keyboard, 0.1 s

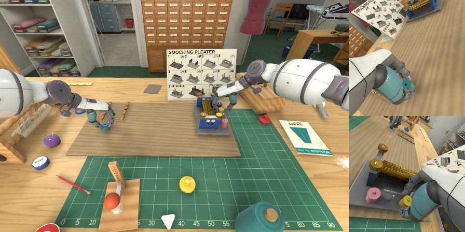R 253 526 652, 0 100 0, -94 0 34, 31, tips 21 33 153, 34 84 155, 9 85 155. L -340 540 550, 0 100 0, -77 0 -64, 17, tips 21 -39 153, 34 -76 155, 8 -76 154. Base. Head 0 41. Camera 584, 0 66 75, 100 0 0

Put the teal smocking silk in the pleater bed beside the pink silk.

R> d1 r10 x1 L> d4 r10 w1 x15
